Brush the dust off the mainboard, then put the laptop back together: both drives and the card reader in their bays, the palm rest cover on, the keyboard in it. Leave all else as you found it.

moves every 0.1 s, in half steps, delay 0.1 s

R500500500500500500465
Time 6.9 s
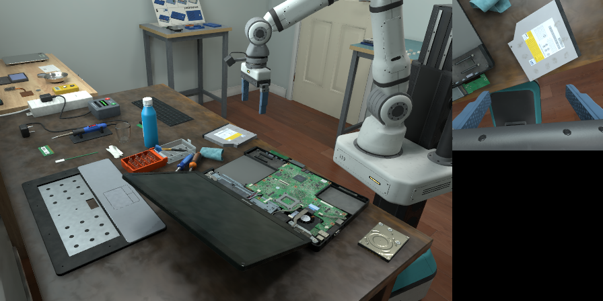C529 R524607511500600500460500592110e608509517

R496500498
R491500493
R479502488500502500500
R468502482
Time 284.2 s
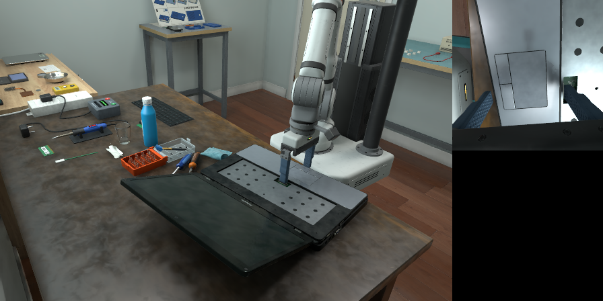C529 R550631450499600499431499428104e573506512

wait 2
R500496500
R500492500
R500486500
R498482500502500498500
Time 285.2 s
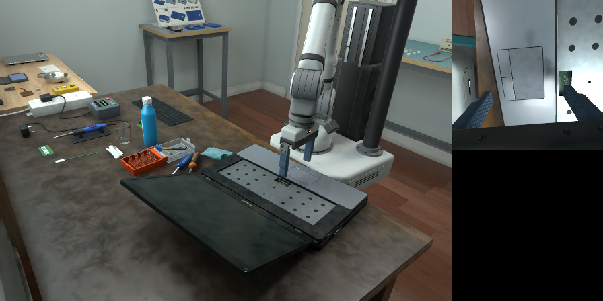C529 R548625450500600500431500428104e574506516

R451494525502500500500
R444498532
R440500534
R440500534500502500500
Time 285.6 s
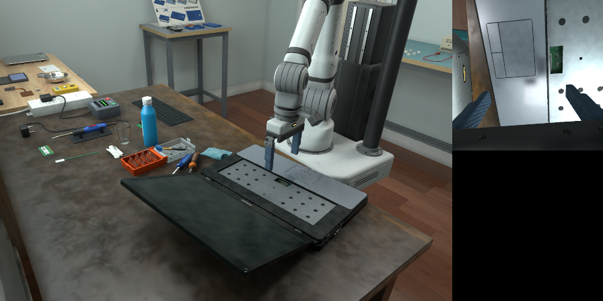C529 R537624456501600500431501428110e574506518

R440502532
R442502532
R440500534
R440500534502502502500
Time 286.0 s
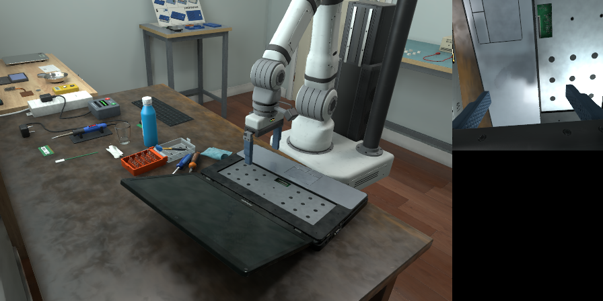C529 R524624463501600500430501429110e571506517

R440500534
R440500536
R440500534
R444504532
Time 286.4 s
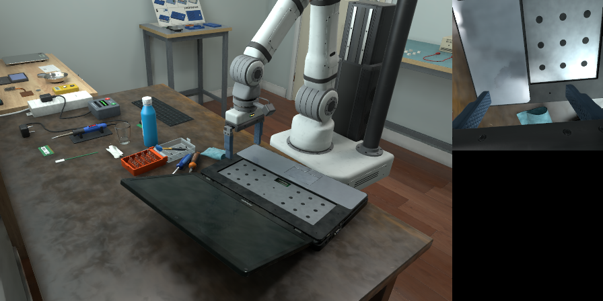C529 R511624471501600500429501429110e566506515

R451508529500502502500
R455510527
R457510524500502500500
R462512520
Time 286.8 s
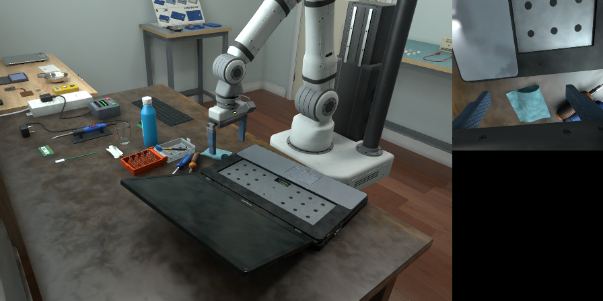C529 R501625477500600500429500430110e560507514

R468512519
R476508516502502502500
R483506510
R489506507
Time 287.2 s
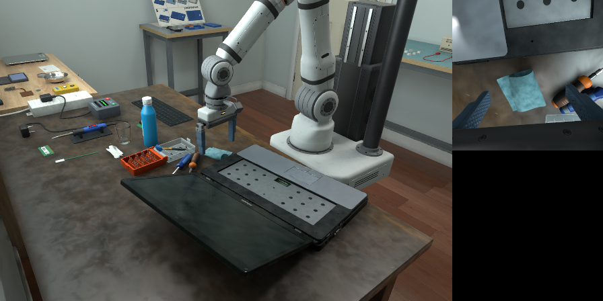C529 R494628481500600500428500431110e556508513

R494504503
hold
hold
R497498508
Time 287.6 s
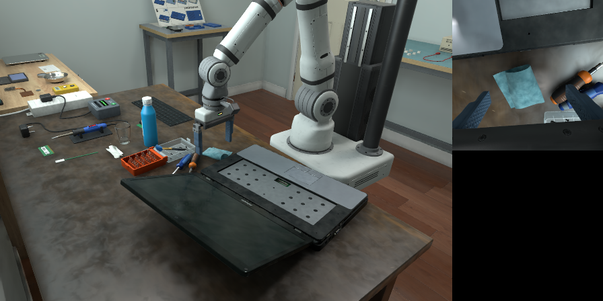C529 R493628481500600501428500431110e555508513

R492496517
R487492529
R482488540
R474486552500502500500
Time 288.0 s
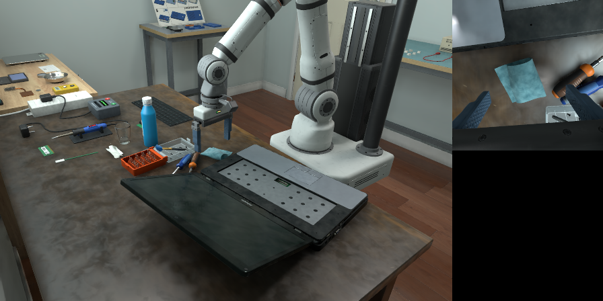C529 R491627486500600500428500431110e556508515

R470486559
R469488565
R469488565
R467488565500502500500
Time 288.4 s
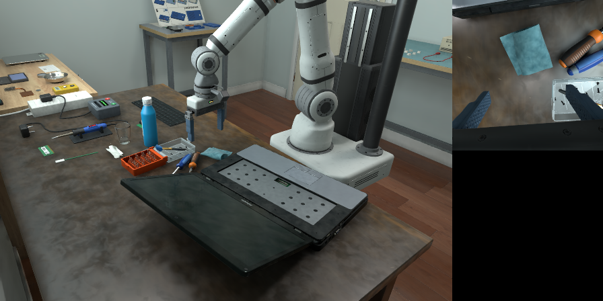C529 R484624499500600500427500432110e555508518

R465490565
R465492567
R462494568
R460498570
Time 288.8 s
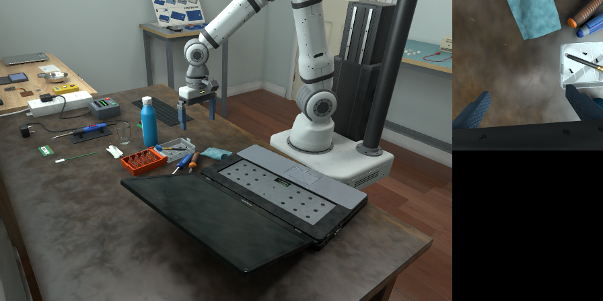C529 R477622513500600500427500432110e551509522

R456500570502502500500
R454500570
R452502569
R450502569500502500500
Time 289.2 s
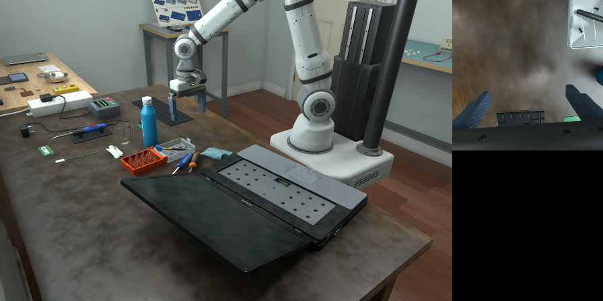C529 R467622529500600500426500433110e542512526

R448502569
R448502571
R450504573502502502500
R450504573
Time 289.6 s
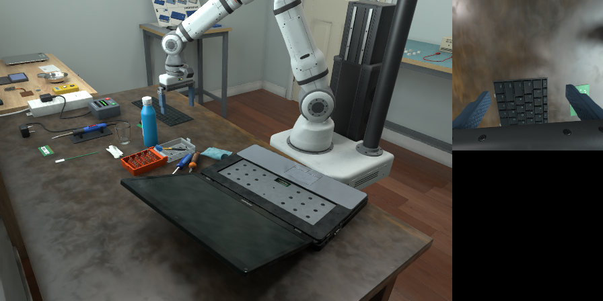C529 R456623544501600500425500433110e533516532

R450502571500502500500
R453504567
R457506564
R464510552
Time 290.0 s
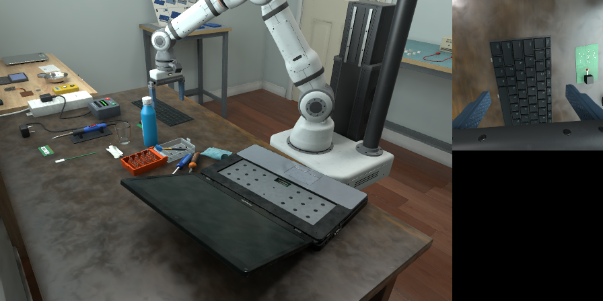C529 R445624559501600499425500434110e524522539

R469516543
R477520530
R484522520502502502500
R489522513
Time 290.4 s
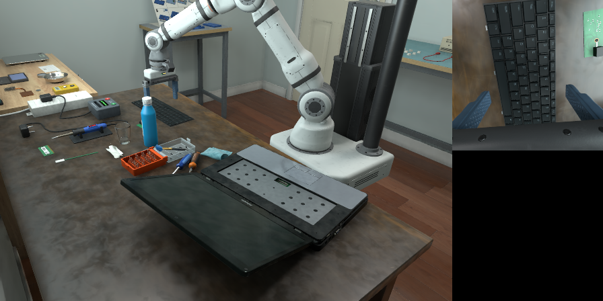C529 R439627568501600500424500435110e518527543

R491520509
R493514507
R496508504500500500500
R498504502
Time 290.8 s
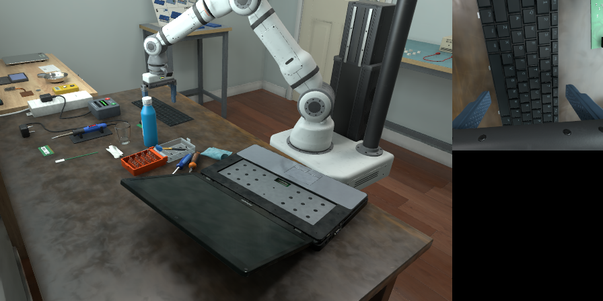C529 R438631570500600500424500435110e516529544

hold
hold
R500502500
hold
R502504502
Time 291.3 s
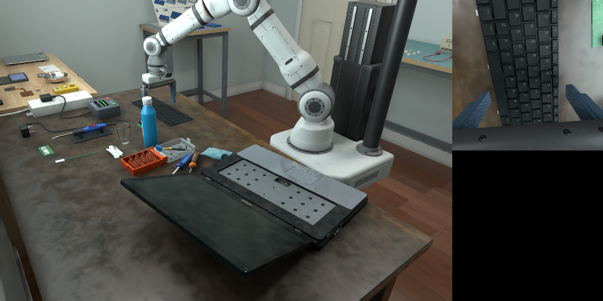C529 R437632570500600500424500435110e515529544

R502506502
R502508502
R502510502
R502508504
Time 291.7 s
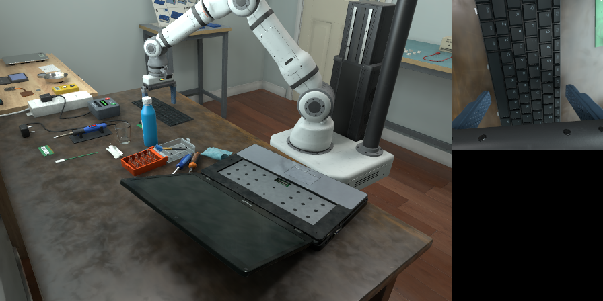C529 R438633570500600500424500435110e515530544

R502506504
R500504504
hold
hold
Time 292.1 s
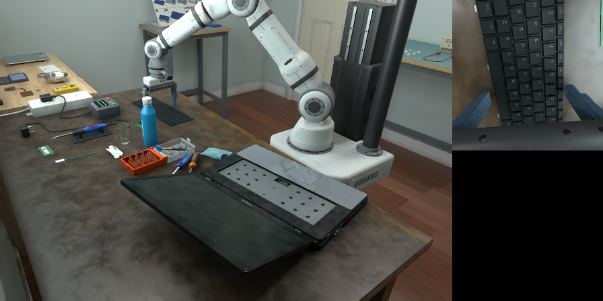C529 R438635571500600500424500435110e514530545

R500500500
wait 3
R500500498
R498502498
hold
R498502500
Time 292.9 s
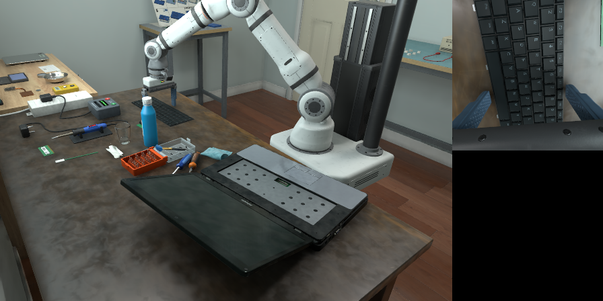C529 R437635571500600500424500435110e514531545

R498502500
hold
R500502500
R500504498
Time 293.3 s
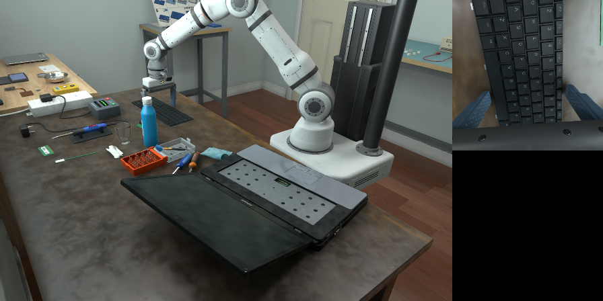C529 R437635571500600500424500435110e514531545

hold
R500504500
hold
R502504500
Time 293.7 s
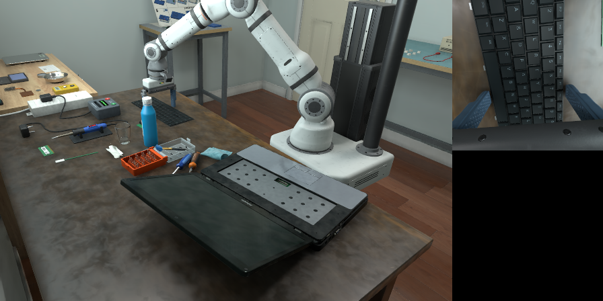C529 R437636570500600500424500435110e514531545

hold
R500502500
R500504500
R500504500
R500500500
hold
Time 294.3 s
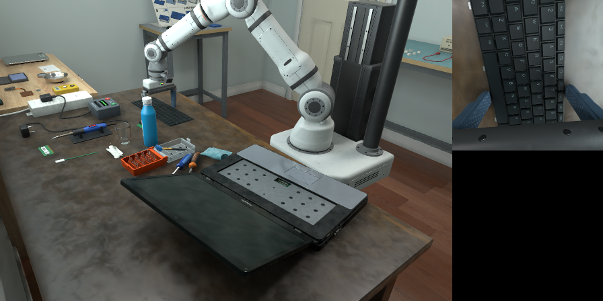C529 R437637570500600500424500435110e513531545

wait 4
R500498502
hold
R500498500
R500498500500498500460
R500498500500498500460
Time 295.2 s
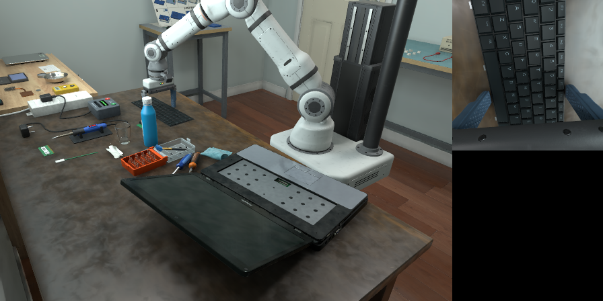C529 R437637571500600500424500435110e514531545

R500500500500500500460
R500500500
R500500500500500500490
R500500500500500500490
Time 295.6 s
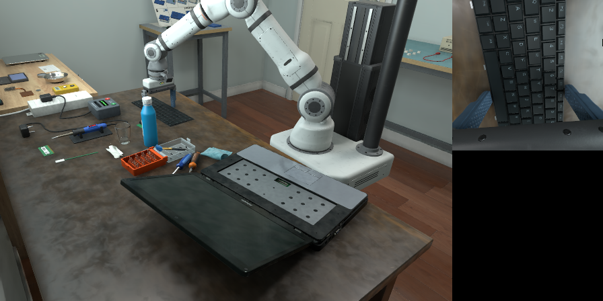C529 R437636571500600500425500434107e514531545

R500500500500500500490
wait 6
R500498500
R500496500
R500492500
R500490500
R500488500
R500486500500502500500
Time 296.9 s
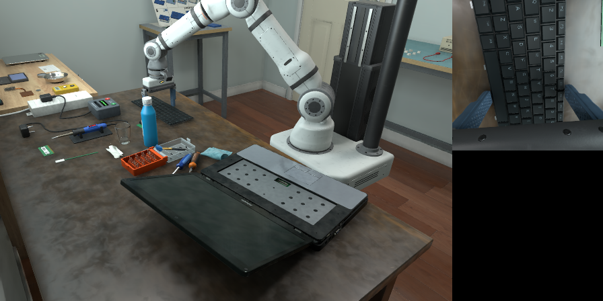C529 R437635571500600500425500434107e514531545

R500482498
R500482498
R502486500
R502488500
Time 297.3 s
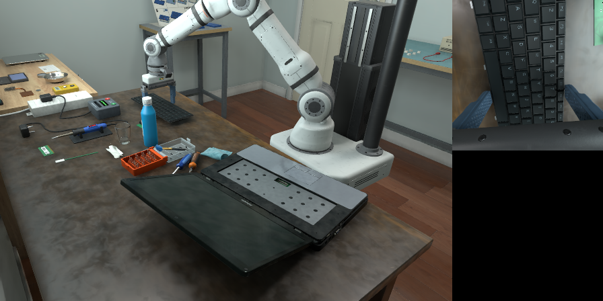C529 R437631570500600500424500435107e515530544

R500492500
R500494500
hold
hold
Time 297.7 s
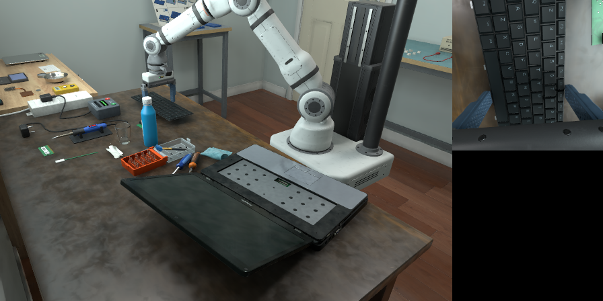C529 R437630570500600500424500435107e516529544

hold
R504494498
R509490493
R514484485
R518480478500498500500
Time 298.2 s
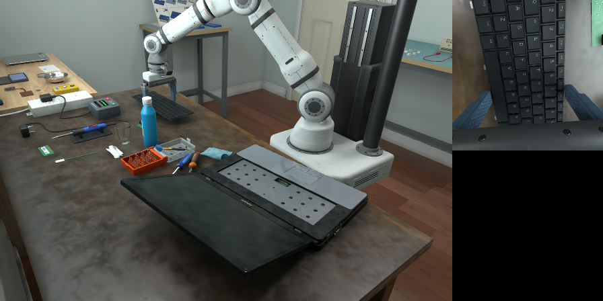C529 R439629569500600500424500435107e518527543

R527474475
R531470471
R532468467
R532472461
